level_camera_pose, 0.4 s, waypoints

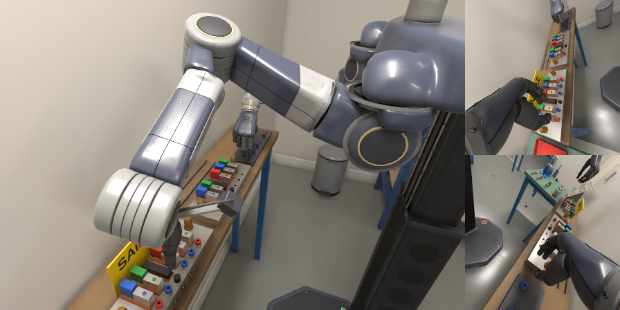R 67 508 859, 0 100 0, -27 0 -96, 27, tips 15 26 124, 24 68 126, 6 67 126, -10 40 66, -21 39 59. L -101 401 325, 0 100 0, 24 0 -97, 27, tips 15 -26 124, 24 -67 125, 6 -67 125, -10 -40 66, -21 -39 59. Base. Camera 581, 1 52 85, 100 -2 0
R517627465500600500473500404027t500500500i500500500m500500500r500500500l500500500 L475600331500600500524500403027t500500500i500500500m500500500r500500500l500500500 B500500500

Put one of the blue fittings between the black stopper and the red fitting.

R519633477500600500471500404027r500500499 Lr500500499
